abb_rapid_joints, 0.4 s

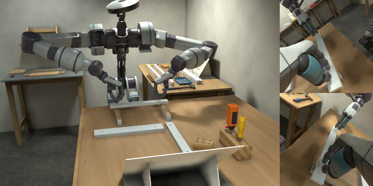R joints 128 58 -124 135 90 -33 -21, 446 -96 901, 0 0 -100, 0 100 0, 4, tips 22 47 152, 30 70 154, 6 71 154. L joints 64 75 -52 132 97 -59 -44, 448 216 899, 0 0 -100, 0 100 0, 8, tips 21 -44 153, 30 -72 154, 6 -72 155. Torso joints 451. Base. Camera 2153 -199 1496, -94 15 -31, 16 99 -3
T_ROB_R: MoveAbsJ [127.5,58.4,-123.6,135.2,90.1,-33.4,-21.0], vmax, fine, tool0;
T_ROB_R: g_MoveTo 3.6;
T_ROB_R: Set_thumb [21.9,46.6,152.4];
T_ROB_R: Set_index [30.1,69.8,154.0];
T_ROB_R: Set_middle [5.9,71.4,154.2];
T_ROB_L: MoveAbsJ [63.7,74.9,-52.3,132.1,97.0,-59.4,-43.9], vmax, fine, tool0;
T_ROB_L: g_MoveTo 8.1;
T_ROB_L: Set_thumb [21.4,-43.7,153.4];
T_ROB_L: Set_index [29.5,-72.2,154.4];
T_ROB_L: Set_middle [5.8,-72.2,154.6];
Set_torso [451.1];
Set_base [0.0,0.0,0.0];

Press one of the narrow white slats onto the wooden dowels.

T_ROB_R: MoveAbsJ [126.6,58.0,-124.2,134.8,89.6,-32.8,-21.2], vmax, fine, tool0;
T_ROB_R: g_MoveTo 8.2;
T_ROB_R: Set_thumb [21.1,43.6,153.0];
T_ROB_R: Set_index [30.1,72.1,154.6];
T_ROB_R: Set_middle [5.9,71.6,154.1];
T_ROB_L: MoveAbsJ [64.8,75.0,-54.6,131.8,96.5,-58.5,-44.5], vmax, fine, tool0;
T_ROB_L: g_MoveTo 8.3;
T_ROB_L: Set_thumb [21.3,-44.0,153.7];
T_ROB_L: Set_index [29.5,-72.5,154.4];
T_ROB_L: Set_middle [5.8,-72.4,154.7];
Set_torso [453.9];
Set_base [-0.1,-0.2,0.0];
